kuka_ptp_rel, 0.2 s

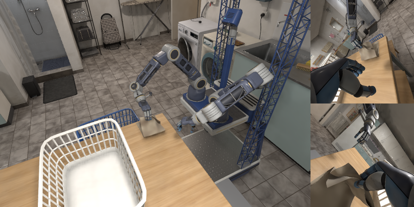R joints 3 33 10 94 -118 -65 61, 693 69 986, 0 37 -93, 0 93 37, 0, tips 12 32 106, 16 44 106, 2 41 107, -11 39 102. L joints 103 36 86 111 4 52 -75, 565 295 1033, 5 -7 -100, -64 76 -9, 48, tips 13 -9 105, 18 -69 106, 4 -69 106, -10 -70 102. Torso joints 460. Camera 981 924 1825, -28 -73 -63, -91 41 -6

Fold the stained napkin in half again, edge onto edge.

R: PTP_REL {A1 4.47, A2 2.85, A3 0.63, A4 1.79, A5 3.39, A6 -3.34, A7 -7.21}
R: GRIP(0.1)
L: GRIP(48.3)
